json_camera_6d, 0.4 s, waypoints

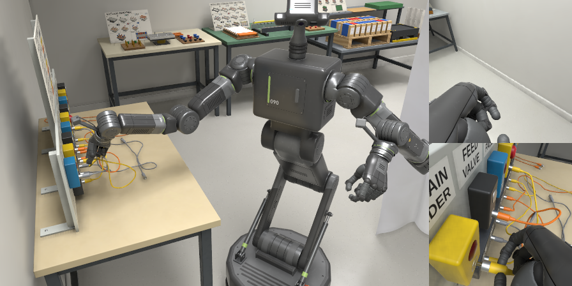R -465 73 1368, -38 90 22, -26 -33 91, 1, tips 16 35 105, 20 58 108, 6 45 62, -10 43 56, -22 42 51. L 378 149 1059, -55 71 44, 10 -47 88, 11, tips 17 -28 107, 17 -66 108, 7 -43 74, -10 -41 66, -21 -40 59. Base. Camera 880, -2 -88 -48
{"right": {"position": [-0.465, 0.073, 1.368], "rotation": [-0.889, -0.283, -0.361, -0.262, -0.333, 0.906], "gripper": 0.001, "thumb": [0.016, 0.035, 0.105], "index": [0.020, 0.058, 0.108], "middle": [0.006, 0.045, 0.062], "ring": [-0.010, 0.043, 0.056], "little": [-0.022, 0.042, 0.051]}, "left": {"position": [0.378, 0.149, 1.059], "rotation": [-0.830, -0.526, -0.187, 0.101, -0.471, 0.876], "gripper": 0.011, "thumb": [0.017, -0.028, 0.107], "index": [0.017, -0.066, 0.108], "middle": [0.007, -0.043, 0.074], "ring": [-0.010, -0.041, 0.066], "little": [-0.021, -0.040, 0.059]}, "base": [0.000, 0.000, 0.000]}

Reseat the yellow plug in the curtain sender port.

{"right": {"position": [-0.471, 0.074, 1.365], "rotation": [-0.884, -0.294, -0.363, -0.263, -0.329, 0.907], "gripper": 0.000, "thumb": [0.020, 0.051, 0.097], "index": [0.022, 0.041, 0.097], "middle": [0.006, 0.045, 0.062], "ring": [-0.010, 0.044, 0.055], "little": [-0.021, 0.041, 0.051]}, "left": {"position": [0.379, 0.149, 1.059], "rotation": [-0.830, -0.525, -0.187, 0.101, -0.472, 0.876], "gripper": 0.012, "thumb": [0.018, -0.027, 0.106], "index": [0.017, -0.066, 0.108], "middle": [0.007, -0.043, 0.074], "ring": [-0.010, -0.040, 0.067], "little": [-0.021, -0.040, 0.059]}, "base": [0.000, 0.000, 0.000]}
